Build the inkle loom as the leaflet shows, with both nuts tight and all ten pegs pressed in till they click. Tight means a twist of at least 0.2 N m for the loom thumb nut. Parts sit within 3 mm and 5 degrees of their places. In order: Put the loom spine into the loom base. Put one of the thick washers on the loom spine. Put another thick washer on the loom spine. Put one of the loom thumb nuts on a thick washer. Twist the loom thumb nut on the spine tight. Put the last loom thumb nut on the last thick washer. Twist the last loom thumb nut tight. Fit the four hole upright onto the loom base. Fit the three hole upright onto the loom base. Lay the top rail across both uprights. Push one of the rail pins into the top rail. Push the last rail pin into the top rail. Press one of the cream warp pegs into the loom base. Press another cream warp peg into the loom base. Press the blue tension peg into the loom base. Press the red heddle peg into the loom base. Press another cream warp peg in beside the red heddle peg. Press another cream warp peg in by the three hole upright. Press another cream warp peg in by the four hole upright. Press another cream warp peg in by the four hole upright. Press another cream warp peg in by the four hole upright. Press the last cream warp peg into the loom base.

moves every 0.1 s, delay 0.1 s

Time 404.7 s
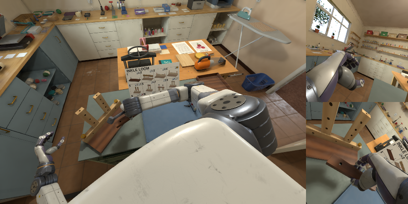C555 R462641323508599493436510576028t515525624i524568625m506568625r490543556l478542551e554602338 L364650293511531594579555473046t515484624i520423625m504423625r487422621l472420609e441633195

R445463508497484498500
R444463509497484498500
R444463509497484499500
R445465510498486499500
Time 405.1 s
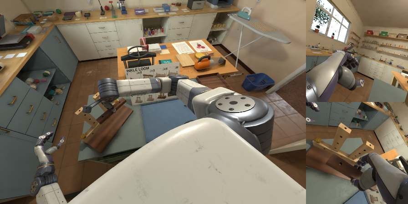C555 R440626326513599492421516560028t515525624i524568625m506568625r490543556l478542551e532595342 L364650293511531594579555473046t515484624i520423625m504423625r487422621l472420609e441633195

R446466511499488499500
R445470513499493500500
R447476514
R460490512
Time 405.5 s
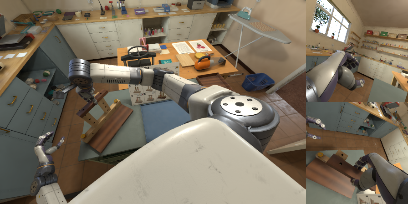C555 R418613330516598491414518548028t515525624i524568625m506568625r490543556l478542551e512585342 L364650293511531594579555473046t515484624i520423625m504423625r487422621l472420609e441633195

R477505507
R492513503
R499512501
R501507501
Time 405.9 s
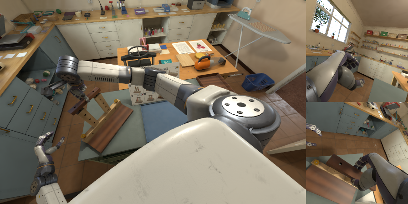C555 R409614333515598491414518548028t515525624i524568625m506568625r490543556l478542551e503582339 L364650293511531594579555473046t515484624i520423625m504423625r487422621l472420609e441633195

hold
hold
hold
hold
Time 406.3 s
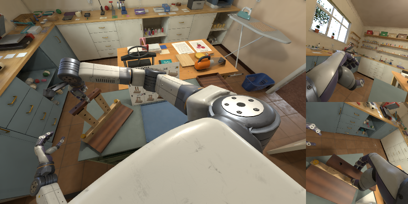C555 R409615333515598491414517548028t515525624i524568625m506568625r490543556l478542551e503583338 L364650293511531594579555473046t515484624i520423625m504423625r487422621l472420609e441633195

R501501499
R501503498
hold
R500502500
R500502500
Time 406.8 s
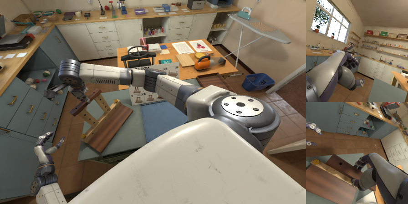C555 R409616332515598491414517548028t515525624i524568625m506568625r490543556l478542551e503583338 L364650293511531594579555473046t515484624i520423625m504423625r487422621l472420609e440633195

hold
R501501501
R501501503
R502501504
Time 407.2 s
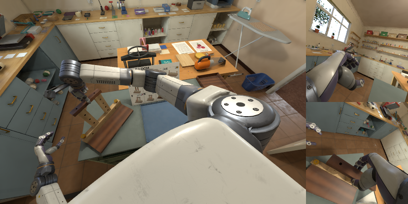C555 R409617333515599491414517548028t515525624i524568625m506568625r490543556l478542551e503584338 L364650293511531594579555473046t515484624i520423625m504423625r487422621l472420609e440633195

R502501504
R501501502
R499499499
R499499497501499500500e500497501
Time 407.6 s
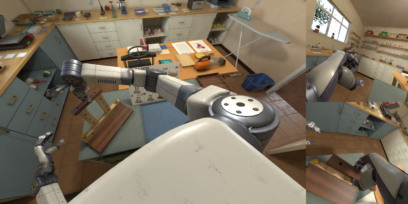C555 R410617334515598491414517548028t515525624i524568625m506568625r490543556l478542551e504584339 L364650293511531594579555473046t515484624i520423625m504423625r487422621l472420609e441633195

R500500496e501497501
R502500497
R503500497500500501500
R504500498502500504500
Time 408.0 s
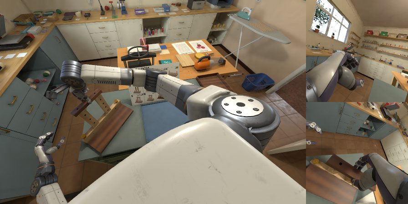C555 R410617333515599492414517547028t515525624i524568625m506568625r490543556l478542551e504583339 L364651293511531594579555473046t515484624i520423625m504423625r487422621l472420609e441633195

R504501498504500507500
R504502497505500509500
R502503498505500510500
R500503499503500507500
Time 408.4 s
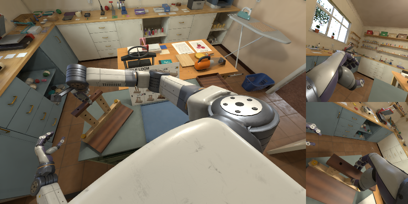C555 R411618332507600497413507548028t515525624i524568625m506568625r490543556l478542551e509586340 L364651293511531594579555473046t515484624i520423625m504423625r487422621l472420609e441633195

R499502501502500504500
R498501501
R499501500
hold
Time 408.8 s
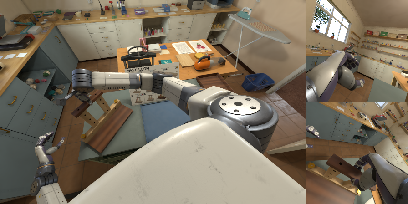C555 R410619332500600500412499548028t515525624i524568625m506568625r490543556l478542551e512589340 L364651293511531594579555473046t515484624i520423625m504423625r487422621l472420609e440633195

hold
Rt502515496i499492498m500492497
Rt500499500i500499500m500499500
Rt500498500i500502500m500502500
Rt500497500i500505500m500504500
Rt500491500i500511500m500511500r500499502l500499501
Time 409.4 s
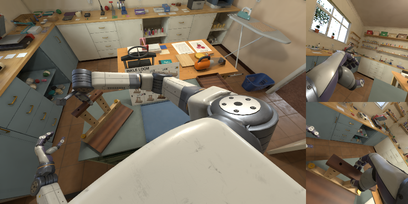C555 R410619332500600500412500548032t515522624i524569625m506569625r490543556l478542551e511589340 L364651293511531594579555473046t515484624i520423625m504423625r487422621l472420609e441633195

Rt500490500i500511500m500511500r500498506l501498505
Rt500494500i500506500m500507500r500499504l500499503
Rr500499503l501498505
R500498500r500499505l500500503
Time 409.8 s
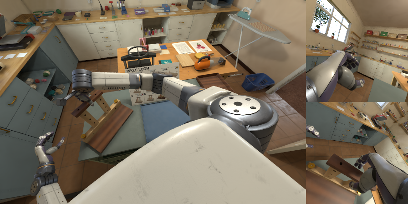C555 R410619332500600500412500548051t515514624i524580625m506580625r490541560l478541554e511589340 L364651293511531594579555473046t515484624i520423625m504423625r487422621l472420609e441633195

R500494500
R500488500r500500504l500500502
R500482500
R500481500r500500501
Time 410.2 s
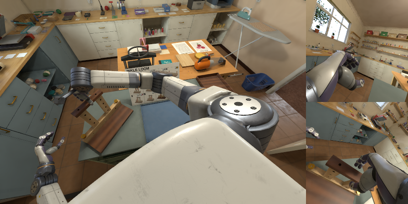C555 R410616332500600500412499548050t515514624i524579625m506580625r490540565l478540557e511588340 L364651293511531594579555473046t515484624i520423625m504423625r487422621l472420609e441633195

R499484500l501500501
R499490500
hold
R500499500l500499501
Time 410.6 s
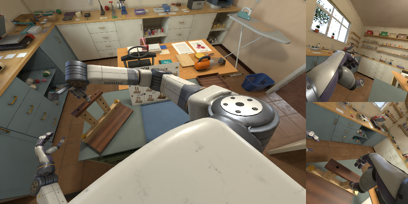C555 R410610332500600500412499548050t515514624i524579625m506580625r490540566l479540559e510585341 L364651293511531594579555473046t515484624i520423625m504423625r487422621l472420609e441633195

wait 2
Rt500499501i500501501m500499500
Rt500494502i498508502m499489497
Rt500485501i495517501m498472480
Rt500479499i494519499m499466460
Rt500480498i494518497m501478460
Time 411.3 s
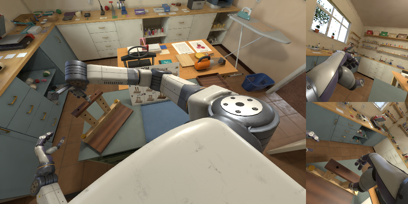C555 R410610332500600500412500548055t515508626i522588627m505567620r490540566l478539560e510585341 L364651293511531594579555473046t515484624i520423625m504423625r487422621l472420609e441633195

Ri496511497m501491473
Rm501498487
Rm500499493
hold
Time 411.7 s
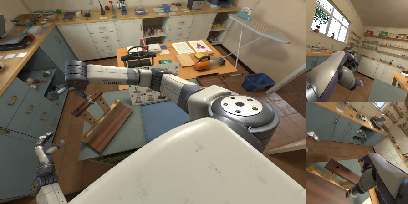C555 R410610332500600500412500548070t515489623i516605624m506544580r490540566l478539560e510585341 L364651293511531594579555473046t515484624i520423625m504423625r487422621l472420609e441633195

Rm500500498
hold
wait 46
R513497502t500514502i499493502
R527495504t500518502i499488502
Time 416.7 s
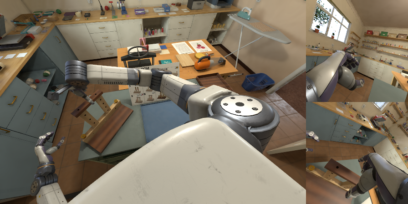C555 R410610332500600500412500548071t515488623i516606624m506544574r490540566l478539560e510585341 L364651293511531594579555473046t515484624i520423625m504423625r487422621l472420609e441633195

R547497508t500516501i500486501e542502515
R560502510500501500500t500511500i500488500
R567510512501504497500t500512500i500490500
R565518513501507495500t500514500i500488500
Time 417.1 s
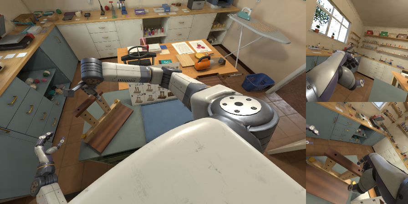C555 R427609335499600501413499549046t515506625i515591625m506544574r490540566l478539560e525586346 L364651293511531594579555473046t515484624i520423625m504423625r487422621l472420609e441633195

R562524514502510492500t500513500i500488500
R561528515503512491500t500510500i500489500
R559530514504512490500t500507500i500488500e545499498
R558531514504513490500t500505499i500492499m500500499l501500499
